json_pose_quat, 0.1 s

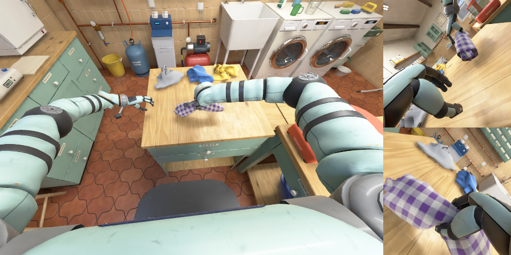R 553 -86 901, 0 0 -100, 100 1 0, 15, tips 14 29 104, 18 58 104, 3 56 106. L 598 183 873, 14 -45 -88, -28 84 -47, 36, tips 13 -15 105, 18 -64 105, 4 -64 105. Base. Head -6 54. Camera 98 -6 1424, 53 -6 -85, -10 -100 1
{"right": {"position": [0.553, -0.086, 0.901], "rotation": [0.000, -0.705, -0.709, 0.001], "gripper": 0.015, "thumb": [0.014, 0.029, 0.104], "index": [0.018, 0.058, 0.104], "middle": [0.003, 0.056, 0.106]}, "left": {"position": [0.598, 0.183, 0.873], "rotation": [0.036, -0.153, 0.958, -0.238], "gripper": 0.036, "thumb": [0.013, -0.015, 0.105], "index": [0.018, -0.064, 0.105], "middle": [0.004, -0.064, 0.105]}, "base": [0.000, 0.000, 0.000], "head": [-0.100, 0.949]}

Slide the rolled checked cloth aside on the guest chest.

{"right": {"position": [0.562, -0.110, 0.900], "rotation": [-0.002, -0.705, -0.709, -0.001], "gripper": 0.001, "thumb": [0.014, 0.042, 0.099], "index": [0.018, 0.051, 0.103], "middle": [0.004, 0.050, 0.104]}, "left": {"middle": [0.004, -0.065, 0.105]}}
